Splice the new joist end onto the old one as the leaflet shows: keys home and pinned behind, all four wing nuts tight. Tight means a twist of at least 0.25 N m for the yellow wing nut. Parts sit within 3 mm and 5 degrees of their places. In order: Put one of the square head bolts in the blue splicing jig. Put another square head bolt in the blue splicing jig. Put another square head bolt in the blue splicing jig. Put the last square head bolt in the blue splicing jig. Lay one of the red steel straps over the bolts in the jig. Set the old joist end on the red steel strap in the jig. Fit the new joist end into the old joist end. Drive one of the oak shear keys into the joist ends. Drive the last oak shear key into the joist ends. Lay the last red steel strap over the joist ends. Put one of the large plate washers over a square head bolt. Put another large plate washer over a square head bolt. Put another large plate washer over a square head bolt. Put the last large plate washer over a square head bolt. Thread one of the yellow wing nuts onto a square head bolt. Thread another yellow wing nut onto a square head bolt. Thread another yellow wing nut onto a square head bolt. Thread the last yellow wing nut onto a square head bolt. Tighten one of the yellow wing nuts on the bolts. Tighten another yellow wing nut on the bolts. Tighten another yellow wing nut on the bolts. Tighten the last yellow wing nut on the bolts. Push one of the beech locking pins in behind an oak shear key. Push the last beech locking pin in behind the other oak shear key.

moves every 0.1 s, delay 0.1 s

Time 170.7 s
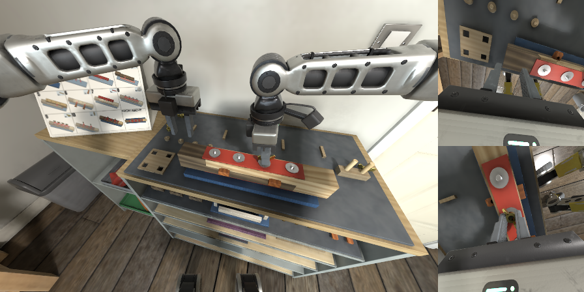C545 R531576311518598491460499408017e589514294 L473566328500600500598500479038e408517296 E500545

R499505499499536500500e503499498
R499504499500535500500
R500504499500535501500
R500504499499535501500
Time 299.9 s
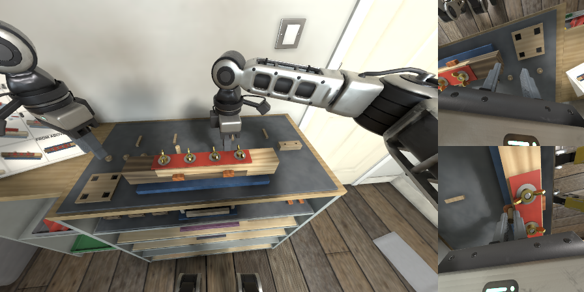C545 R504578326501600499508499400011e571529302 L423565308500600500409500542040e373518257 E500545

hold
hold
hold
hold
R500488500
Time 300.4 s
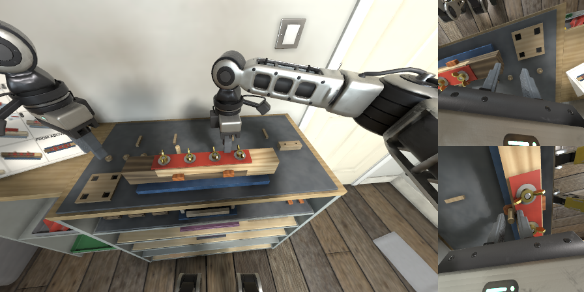C546 R504578326501600499508499400024e571529302 L423565308500600500409500542040e373518257 E500545

R501474499
R509461497
R520456495e516475494
R536461494e532472487
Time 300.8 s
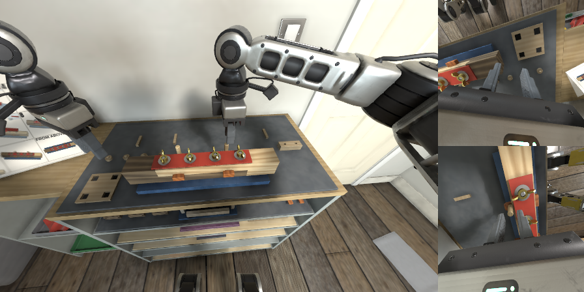C546 R507566325501600499508499400024e573525301 L423565308500600500409500542040e373518257 E500545

R550472494500500500540e543479481
R557482493500500500540e548489476
R558487492500500500540
R557490491e545496469
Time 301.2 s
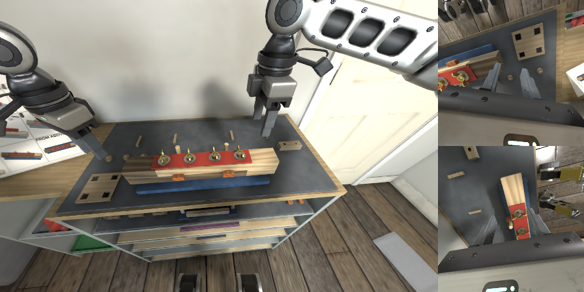C546 R528555322501600500508500400070e589516294 L423565308500600500409500542040e373518257 E500545

R553493492500500500500e540493467
R537503494
R518512496
R506511498
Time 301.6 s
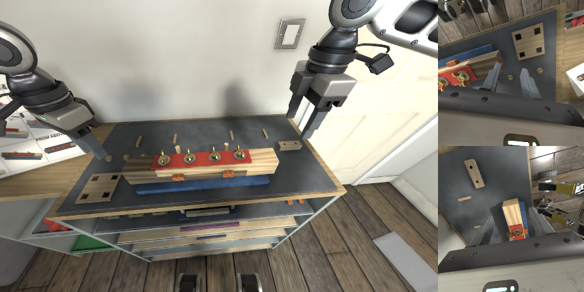C545 R547554319500600500508500400069e605515281 L423565308500600500409500542040e373518257 E500545

hold
hold
hold
hold
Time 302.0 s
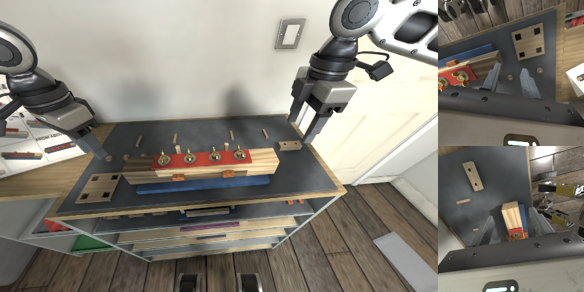C545 R548556318500600500508500400069e607516280 L423565308500600500409500542040e373518257 E500545

hold
hold
hold
hold
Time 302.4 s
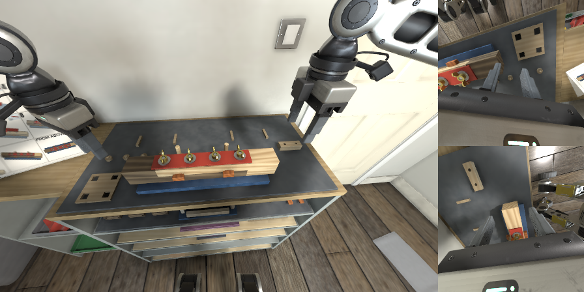C546 R548556319500600500508500400069e607516280 L423565308500600500409500542040e373518257 E500545

hold
hold
hold
hold
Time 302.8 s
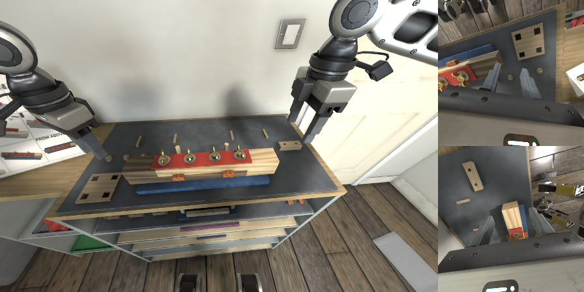C546 R548556319500600500508500400069e607516280 L423565308500600500409500542040e373518257 E500545

done
